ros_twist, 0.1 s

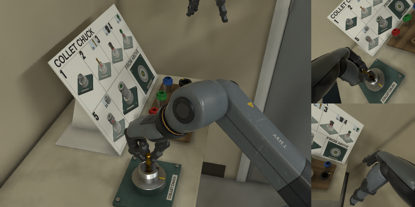R 606 -34 250, 0 0 -100, 100 0 0, 96, tips 17 -13 122, 29 106 124, 6 107 125, -18 107 121. L 491 458 107, 4 0 -100, -100 0 -4, 4, tips 17 -35 123, 24 -58 125, 6 -55 125, -14 -42 57. Camera 212 841 588, 46 -67 -59, -83 -56 -1

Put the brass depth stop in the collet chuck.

right_twist: {linear: {x: 0.000, y: 0.000, z: 0.000}, angular: {x: 0.00, y: 0.00, z: 0.00}}
right_gripper: {position: 0.096}
right_thumb: {thumb_x: 0.000, thumb_y: 0.000, thumb_z: 0.000}
right_index: {index_x: 0.000, index_y: 0.000, index_z: 0.000}
right_middle: {middle_x: 0.000, middle_y: 0.000, middle_z: 0.000}
right_ring: {ring_x: 0.000, ring_y: 0.000, ring_z: 0.000}
left_twist: {linear: {x: -0.003, y: 0.003, z: -0.032}, angular: {x: 0.00, y: 0.00, z: 0.00}}
left_gripper: {position: 0.000}
left_thumb: {thumb_x: 0.000, thumb_y: 0.000, thumb_z: 0.000}
left_index: {index_x: 0.000, index_y: 0.000, index_z: 0.000}
left_middle: {middle_x: 0.000, middle_y: 0.000, middle_z: 0.000}
left_ring: {ring_x: 0.000, ring_y: 0.000, ring_z: 0.000}
